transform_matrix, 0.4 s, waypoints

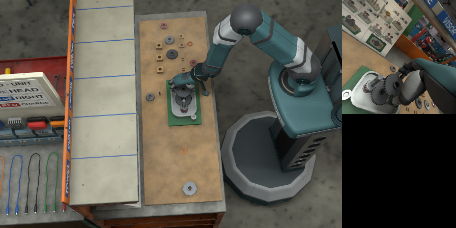R 474 -147 148, 0 0 -100, 93 -37 0, 59, tips 15 8 125, 24 82 125, 6 82 125. Camera 603 628 1827, -3 -37 -93, -98 19 -4
matrix: 0.365 0.931 0.000 0.474 0.931 -0.365 -0.001 -0.147 -0.001 0.001 -1.000 0.148; gripper: 0.059; thumb: 0.015 0.008 0.125; index: 0.024 0.082 0.125; middle: 0.006 0.082 0.125

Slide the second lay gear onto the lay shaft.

matrix: 0.353 0.936 0.000 0.474 0.936 -0.353 -0.006 -0.147 -0.006 0.002 -1.000 0.138; gripper: 0.044; thumb: 0.016 0.020 0.124; index: 0.023 0.077 0.125; middle: 0.006 0.076 0.124
